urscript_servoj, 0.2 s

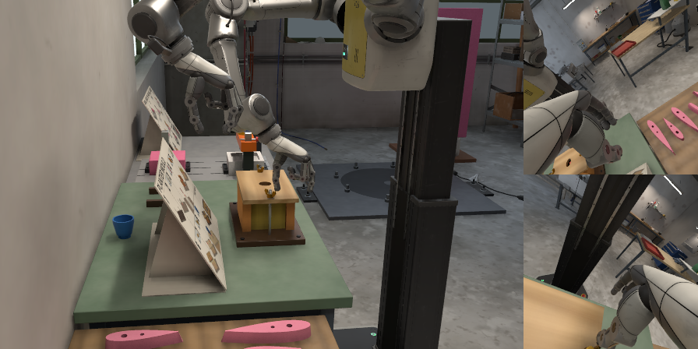R joints 96 4 -130 93 -18 33 56, 302 112 964, 0 0 -100, -97 24 0, 47, tips 12 9 134, 16 96 135, 7 47 80, -11 44 71. L joints 107 69 -120 97 134 -92 -148, 526 411 1203, 0 0 -100, 100 3 0, 36, tips 14 -25 134, 25 -77 136, 7 -77 135, -11 -44 71. Torso joints 921. Base. Camera 564 1466 1448, -12 -94 -31, -99 12 1
servoj([1.6804, 0.0682, -2.2723, 1.6180, -0.3127, 0.5726, 0.9857]) # right
rq_move(140) # right
set_thumb([0.012, 0.009, 0.134]) # right
set_index([0.016, 0.096, 0.135]) # right
set_middle([0.007, 0.047, 0.080]) # right
set_ring([-0.011, 0.044, 0.071]) # right
servoj([1.8604, 1.2044, -2.0938, 1.6879, 2.3387, -1.6144, -2.5824]) # left
rq_move(166) # left
set_thumb([0.014, -0.025, 0.134]) # left
set_index([0.025, -0.077, 0.136]) # left
set_middle([0.007, -0.077, 0.135]) # left
set_ring([-0.011, -0.044, 0.071]) # left
set_torso([0.921])
set_base([0.000, 0.000, 0.0000])

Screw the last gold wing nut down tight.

servoj([1.6587, 0.1099, -2.2414, 1.5684, -0.3720, 0.6499, 1.0072]) # right
rq_move(135) # right
set_thumb([0.012, 0.006, 0.134]) # right
set_index([0.016, 0.097, 0.135]) # right
set_middle([0.007, 0.046, 0.080]) # right
set_ring([-0.011, 0.044, 0.070]) # right
servoj([1.8571, 1.2022, -2.0937, 1.6874, 2.3374, -1.6107, -2.5824]) # left
rq_move(164) # left
set_thumb([0.014, -0.024, 0.134]) # left
set_index([0.025, -0.076, 0.136]) # left
set_torso([0.924])
